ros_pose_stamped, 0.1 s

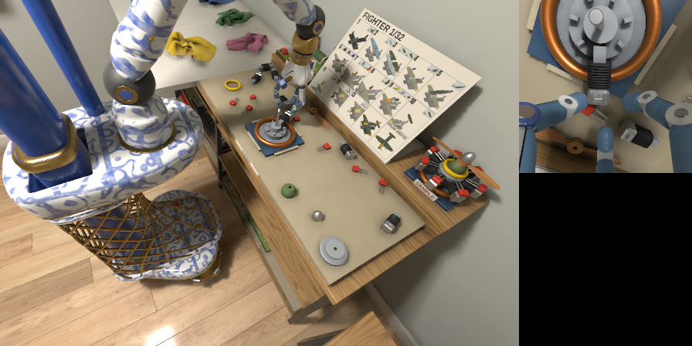R 507 -68 942, -2 -1 -100, 3 100 -1, 38, tips 0 -28 146, 23 14 146, -22 13 146. Base. Camera 52 -597 1451, 35 49 -80, 88 -47 10
pose: {position: {x: 0.5071, y: -0.0679, z: 0.9418}, orientation: {x: -0.014, y: -1.000, z: 0.006, w: 0.012}}
gripper: {position: 0.0379}
thumb: {thumb_x: 0.0000, thumb_y: -0.0285, thumb_z: 0.1462}
index: {index_x: 0.0232, index_y: 0.0138, index_z: 0.1460}
middle: {middle_x: -0.0221, middle_y: 0.0125, middle_z: 0.1459}
base: {forward: 0.0000, left: 0.0000, turn_left: 0.000}

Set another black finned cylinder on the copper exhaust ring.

pose: {position: {x: 0.5112, y: -0.0295, z: 0.9556}, orientation: {x: -0.010, y: -1.000, z: 0.006, w: 0.012}}
gripper: {position: 0.0424}
thumb: {thumb_x: 0.0000, thumb_y: -0.0295, thumb_z: 0.1462}
index: {index_x: 0.0246, index_y: 0.0146, index_z: 0.1460}
middle: {middle_x: -0.0253, middle_y: 0.0143, middle_z: 0.1461}
base: {forward: 0.0001, left: 0.0002, turn_left: 0.000}
